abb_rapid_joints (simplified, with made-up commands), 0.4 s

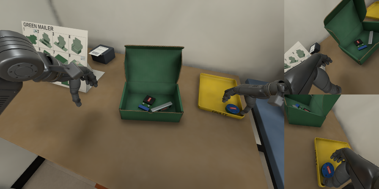R joints 64 78 -54 96 94 -56 -18, 513 -409 819, 0 0 -100, 85 52 0, 66, tips 15 6 125, 21 88 126, 4 88 125, -12 88 122, -28 88 109. L joints 72 47 -36 124 62 -102 41, 473 195 943, 0 0 -100, -97 26 0, 83, tips 15 2 124, 21 -96 125, 4 -96 125, -12 -97 121, -28 -97 106. Torso joints 180. Base. Head 0 37. Camera 163 -1 1261, 69 0 -73, 0 -100 0
T_ROB_R: MoveAbsJ [63.8,77.6,-54.0,96.1,93.9,-56.2,-18.4], v10, fine, tool0;
T_ROB_R: g_MoveTo 66.4;
T_ROB_R: Set_thumb [15.0,6.3,124.6];
T_ROB_R: Set_index [20.9,87.8,125.7];
T_ROB_R: Set_middle [3.9,87.6,125.3];
T_ROB_R: Set_ring [-12.2,88.1,122.0];
T_ROB_R: Set_little [-27.6,88.4,109.5];
T_ROB_L: MoveAbsJ [71.5,47.0,-36.0,124.5,62.0,-101.7,41.2], v10, fine, tool0;
T_ROB_L: g_MoveTo 83.1;
T_ROB_L: Set_thumb [15.1,2.0,124.5];
T_ROB_L: Set_index [21.2,-96.0,125.5];
T_ROB_L: Set_middle [4.0,-96.2,125.1];
T_ROB_L: Set_ring [-12.5,-96.6,121.4];
T_ROB_L: Set_little [-27.7,-97.0,106.1];
Set_torso [180.0];
Set_base [0.0,0.0,0.0];
Set_head [0.1,36.9];

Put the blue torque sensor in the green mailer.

T_ROB_R: MoveAbsJ [61.9,77.2,-54.7,95.6,93.5,-53.7,-19.1], v50, fine, tool0;
T_ROB_R: g_MoveTo 66.8;
T_ROB_R: Set_thumb [15.1,6.0,124.5];
T_ROB_R: Set_index [20.8,88.0,125.7];
T_ROB_R: Set_middle [3.9,87.8,125.3];
T_ROB_R: Set_ring [-12.1,88.3,122.0];
T_ROB_R: Set_little [-27.9,90.3,109.3];
T_ROB_L: g_MoveTo 83.3;
T_ROB_L: Set_thumb [15.0,1.9,124.5];
T_ROB_L: Set_index [20.7,-95.4,125.2];
T_ROB_L: Set_middle [4.0,-96.3,124.8];
T_ROB_L: Set_ring [-12.5,-96.4,121.4];
T_ROB_L: Set_little [-27.6,-97.8,106.1];
